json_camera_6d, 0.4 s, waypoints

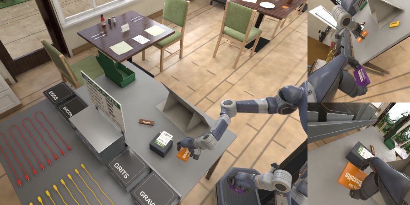R 197 309 1262, 0 66 75, -83 -42 37, 65, tips 15 7 124, 24 86 125, 6 87 125, -9 40 59, -21 40 53. L 425 424 1022, -10 76 64, 81 44 -38, 57, tips 15 -11 124, 23 -83 125, 6 -82 125, -10 -43 56, -22 -42 51. Base. Camera 2035, 0 -67 -75
{"right": {"position": [0.197, 0.309, 1.262], "rotation": [-0.556, 0.621, -0.552, -0.831, -0.416, 0.369], "gripper": 0.065, "thumb": [0.015, 0.007, 0.124], "index": [0.024, 0.086, 0.125], "middle": [0.006, 0.087, 0.125], "ring": [-0.009, 0.040, 0.059], "little": [-0.021, 0.040, 0.053]}, "left": {"position": [0.425, 0.424, 1.022], "rotation": [0.573, -0.482, 0.663, 0.813, 0.437, -0.384], "gripper": 0.057, "thumb": [0.015, -0.011, 0.124], "index": [0.023, -0.083, 0.125], "middle": [0.006, -0.082, 0.125], "ring": [-0.010, -0.043, 0.056], "little": [-0.022, -0.042, 0.051]}, "base": [0.000, 0.000, 0.000]}

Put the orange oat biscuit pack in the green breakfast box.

{"right": {"position": [0.197, 0.300, 1.252], "rotation": [-0.556, 0.623, -0.550, -0.831, -0.414, 0.372], "gripper": 0.050, "thumb": [0.016, 0.028, 0.122], "index": [0.022, 0.075, 0.124], "middle": [0.006, 0.077, 0.123], "ring": [-0.010, 0.042, 0.056], "little": [-0.021, 0.040, 0.052]}, "left": {"position": [0.425, 0.424, 1.022], "rotation": [0.571, -0.484, 0.663, 0.815, 0.436, -0.382], "gripper": 0.041, "thumb": [0.017, -0.030, 0.122], "index": [0.023, -0.073, 0.125], "middle": [0.006, -0.073, 0.123], "ring": [-0.010, -0.043, 0.056], "little": [-0.021, -0.041, 0.051]}, "base": [0.000, 0.000, 0.000]}
